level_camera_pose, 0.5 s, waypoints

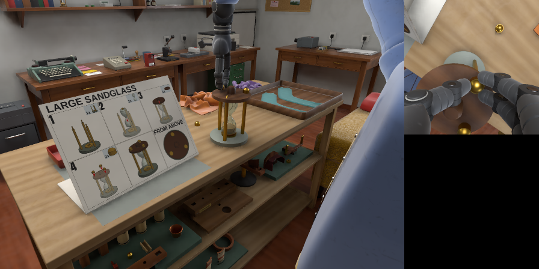R 69 273 1001, -1 100 0, 21 0 98, 10, tips 0 -12 176, 15 18 178, -15 21 177. Base. Camera 493, 0 44 90, 100 1 0
R517568500499600500521500598010t500500500i500500500m500500500 B500500500

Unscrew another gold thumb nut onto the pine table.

R518569500500600500475500597000t500512495i500491497m500489497
